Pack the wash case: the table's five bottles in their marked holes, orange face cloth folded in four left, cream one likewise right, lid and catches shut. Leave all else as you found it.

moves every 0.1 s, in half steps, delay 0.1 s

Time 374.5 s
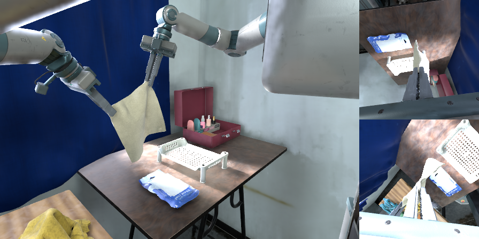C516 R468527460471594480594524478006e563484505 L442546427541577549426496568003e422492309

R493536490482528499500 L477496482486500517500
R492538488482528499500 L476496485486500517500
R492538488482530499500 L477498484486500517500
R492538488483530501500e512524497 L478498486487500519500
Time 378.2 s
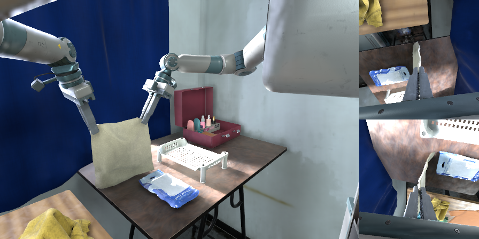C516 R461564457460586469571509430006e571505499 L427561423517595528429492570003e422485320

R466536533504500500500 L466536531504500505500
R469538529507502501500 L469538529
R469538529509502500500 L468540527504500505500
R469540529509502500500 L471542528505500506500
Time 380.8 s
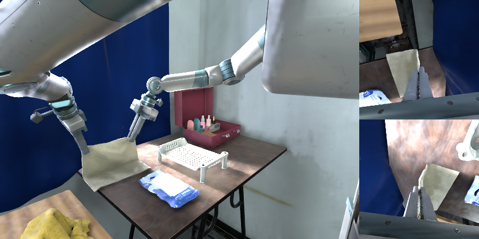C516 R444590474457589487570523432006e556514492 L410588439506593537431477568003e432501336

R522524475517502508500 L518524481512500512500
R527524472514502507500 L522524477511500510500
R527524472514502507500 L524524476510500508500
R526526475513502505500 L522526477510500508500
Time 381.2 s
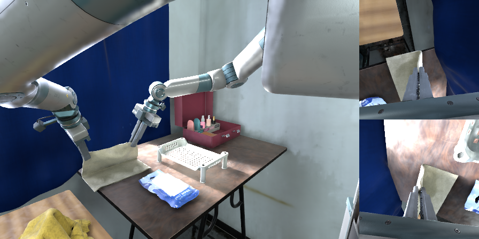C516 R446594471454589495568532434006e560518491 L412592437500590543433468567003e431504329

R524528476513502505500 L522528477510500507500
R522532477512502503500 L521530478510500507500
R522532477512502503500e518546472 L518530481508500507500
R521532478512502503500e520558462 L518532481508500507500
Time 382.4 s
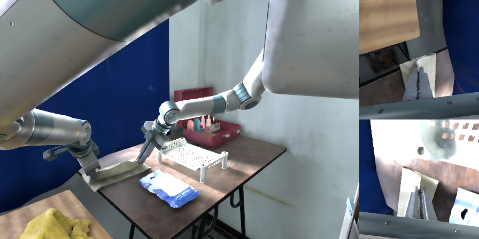C516 R455609462449585514563548438006e570538477 L419607429490583554437452562003e433516315

hold
hold
hold
hold
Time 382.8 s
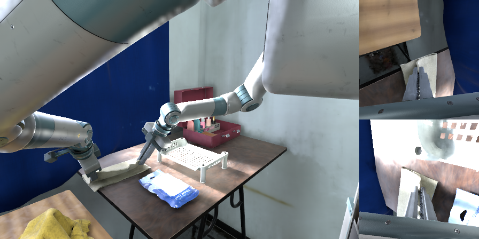C516 R456609462449585515562549439006e571540476 L419608429489583554438452562003e433517315

hold
hold
R501498497500500500522 L502498499500500500517
hold
hold
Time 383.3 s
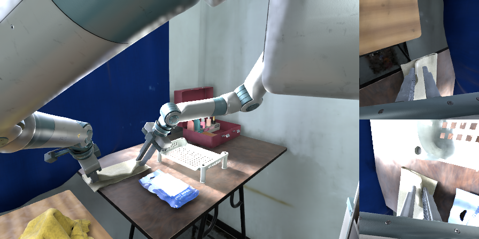C516 R456610462449585515562549439028e571540476 L419608429489583554438452562020e433517315

L501498497
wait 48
R502496499 L501496497
R505490498e500504496 L502492495
R509478496e506506495 L502484490
R515466493e515512489 L504474485
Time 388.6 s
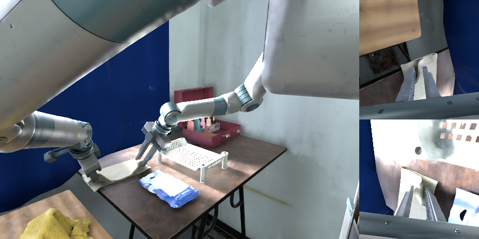C516 R456609462449585515562549439028e571540476 L419607429489583554438452562020e433516315

R519454494e520516487 L505466478
R525442493e525514487 L507458473e483476472
R529436491e521504497 L508456470e482474469
R524442494502498495500e505494506 L506462473
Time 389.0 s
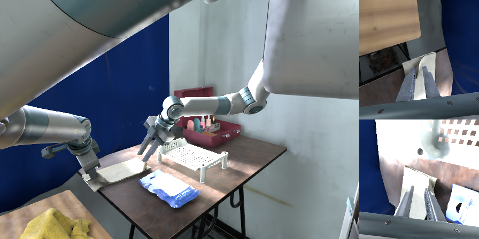C516 R459602461449585515562548439028e575542474 L420602426489583554438452562020e431514311

R517456494504494489503 L504472480
R511460495505490482500 L503478483
R510462493505486476503 L502478486
R508458494506482473500 L503474483
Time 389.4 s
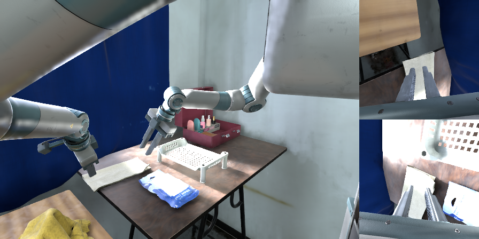C516 R462594460454587515567546442035e575541476 L420598422489583554438452562020e429511306

R508460494507476473500 L503470481
R503466497509470476500 L504468479
R499476498509466481504 L503468481
R494484501509466485500 L504470480
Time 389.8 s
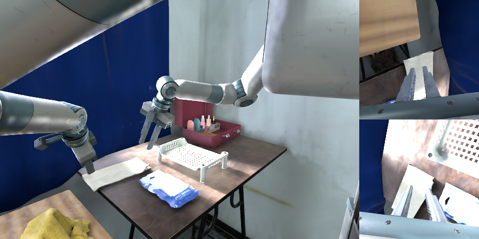C516 R463588460465593513580538454039e567536479 L421593420489583554438452562020e428509303

R493490503508464488500e471470519 L503470481500500500504
R491492504507464490500e473470519 L504470480501502497500
R493494503507462490503 L504468480
R492494501507462490500 L504468479500502496500
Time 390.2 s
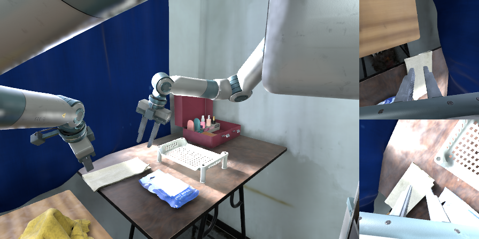C516 R461587460469594511590533473042e562531482 L421589417490583554438452562024e427506299

R492494501507462490500 L502468479500502496500
R492494501507462490500 L502470479499502494500
R492494501507462490504 L499470478499502492500
R493494503508462490500 L502470479499502492504
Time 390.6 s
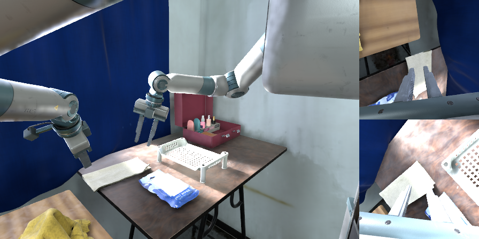C516 R460586461471595508595529492041e559527484 L421585414492583555437453562024e425503296

R491494504508464490500 L500468480498502490503
R491494504507464490500 L499470478498502490500
R491494504507464490503 L499470478499502487500
R491492504507462490500 L500470480499504487500e491472489
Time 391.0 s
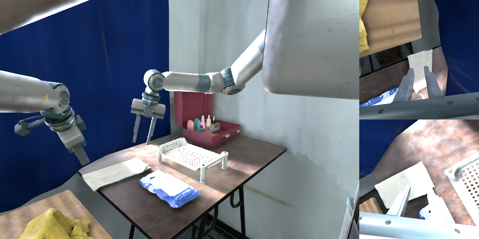C516 R458586462476597507596523516049e555524485 L420579410498584553435458564027e424499293

R493494503507462490500 L500470480499504487505e491472489
R493494503507462490500e469474505 L500472480499504487500e493474490
R493494503507462490504 L500472480499504487500
R494492505508462490500 L500472480498504486500
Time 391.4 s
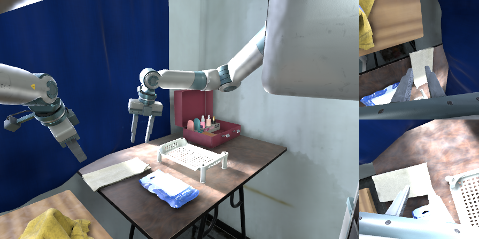C516 R456585462480598506592517537053e551521486 L420575407505585553434463565032e422495290

R493492503508462490500 L500470480498504486505
R494494505508464490500 L498470481498502486500
R491494504507464490503 L498470481499502487500
R494494505507466490500 L500472480499502487500
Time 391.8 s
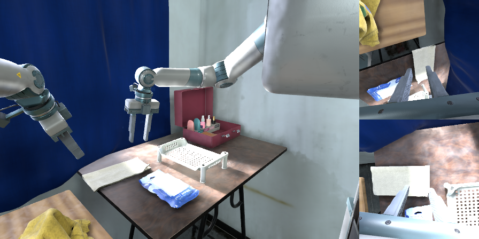C516 R455584463484599506582510556056e547517487 L420570404512585552432469567037e422492288

R495494504506470493500 L502474484500504489500
R497494503504476494500 L502478486500504491500
R499496503505482496500 L502484490499502494505
R498496501503488497500
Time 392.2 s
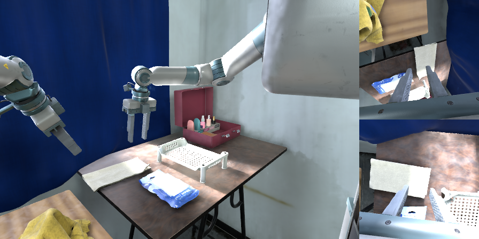C516 R454584464487599507572504569055e544514487 L419567402518584552432473568037e422490285

hold
L501496497500500500497
R502498499 L502498499
hold
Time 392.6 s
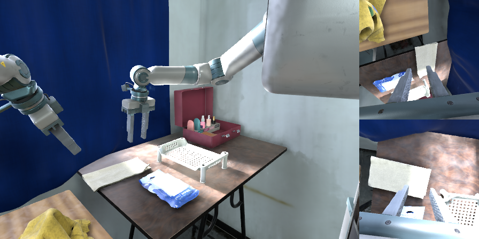C516 R453584464488599507570503572055e542514487 L419566401519584551431474568039e422490285

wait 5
R504500500
L503498501
hold
hold
hold
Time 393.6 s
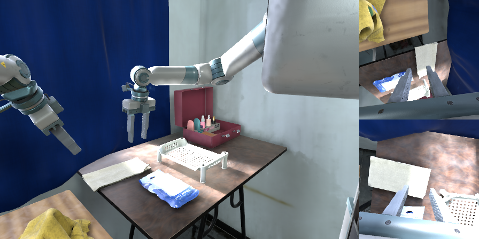C516 R454584464488599507570503572055e543514487 L419566402519584551431474568039e422490285

R503508501497502499500
R503520503495502498500
R502536505489504496500
R503550507487506495500
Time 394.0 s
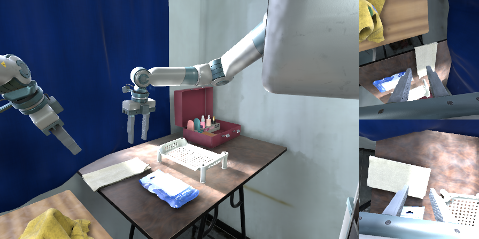C516 R454586465489599506570504571055e543514487 L419566402519584551431474568039e422490285

R504562509486508493500
R506570508486508493500
R506572508489506494500
R505570506492506497500e489522481
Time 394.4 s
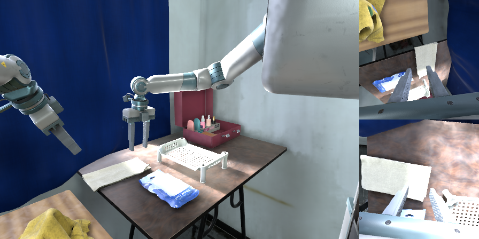C516 R454596466493600498573506568055e542518484 L419566402519584551431474568039e422490285

R506566504
R504560505
R503548503500500500500
R503536501
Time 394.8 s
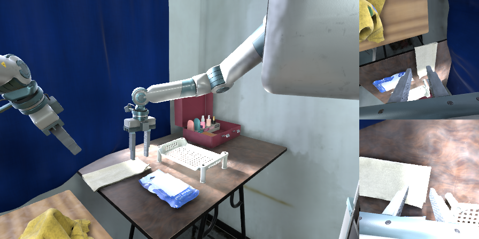C516 R455607467495600495575507566055e542521481 L419566402519584551431474568039e422490285

hold
R502508499
hold
hold
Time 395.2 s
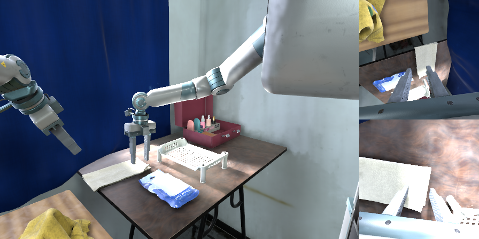C516 R455611467495600495575507566055e541523480 L419566402519584551431474568039e422490285

L504498498
R502498499
R502500499
R503506501
R503510501
R504512500
R504512500
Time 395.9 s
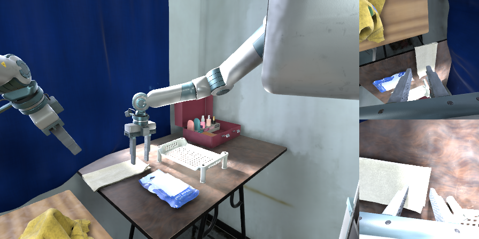C516 R455612468495600495575507566055e541524480 L419566402519584551431474568039e422490285

R504514500
R503514501
R502514499
R502512499
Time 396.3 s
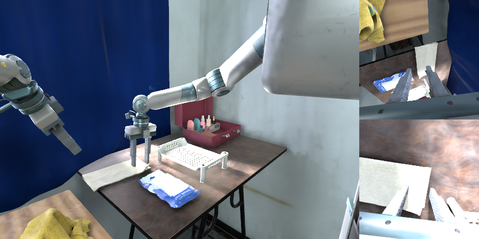C516 R455614468495600495575507566055e541525479 L419566402519584551431474568039e422490285

R502512499
R502514499
R502498499
hold
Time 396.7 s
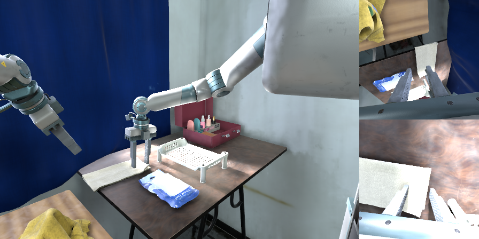C516 R455616468494600495575508566055e541525478 L420566401519584551431474568039e422490285

hold
hold
hold
hold
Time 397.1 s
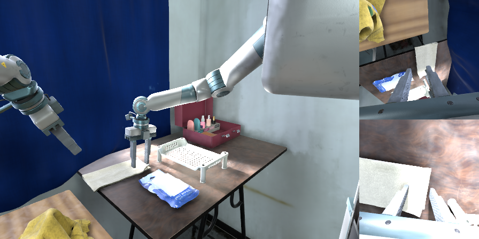C516 R455616468494600495575508566055e541525478 L419566402519584551431474568039e422490285

hold
R502502499
hold
R502504499
hold
R502504499
R502504499500500500493
hold
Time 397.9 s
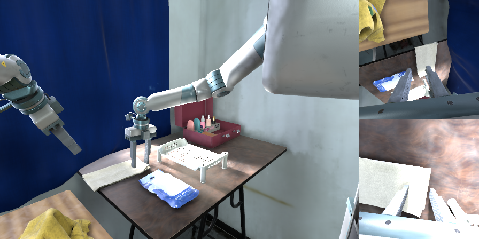C516 R455616468494600495575508566055e541525478 L419566401519584551431474568039e422490285

hold
R504504500
R504506500502500499497
R504506500502500499509
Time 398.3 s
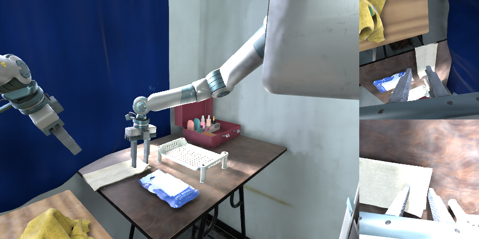C516 R455616467494600495574508566046e541525478 L419566401519584551431474568039e422490285

R504506500501500497493
R504504500
hold
R507506501
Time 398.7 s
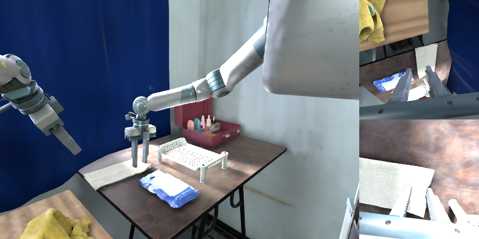C516 R455616467494600495574508566039e541525478 L419566401519584551431474568039e422490285

R507506501502500499492
hold
R507506501502500499490
R507506501501500497490
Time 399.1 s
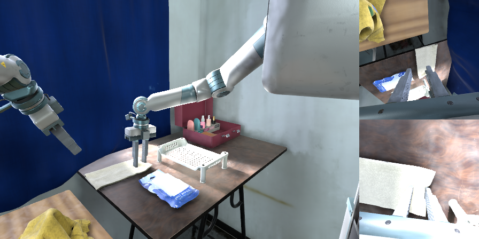C516 R454616467493600495574509566022e541525478 L419566401519584551431474568039e422490285

R507508501501500497493
hold
hold
R508506503
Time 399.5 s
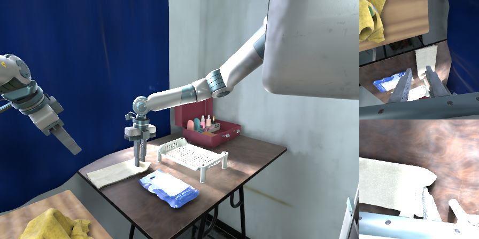C516 R454616467493600495574508566016e541525478 L419566401519584551431474568039e422490285

R508506503501500497492
hold
R507508501501500497495
R507506501502500499495
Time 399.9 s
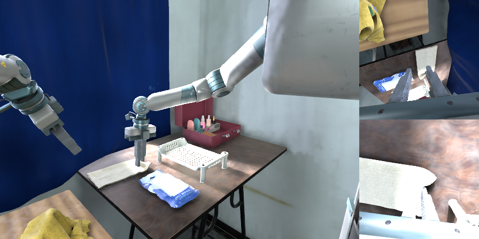C516 R455615467494600495574508566010e541525478 L419566401519584551431474568039e422490285

R507506501502500499495
R507506501501500497495
R507508501501500497495
hold
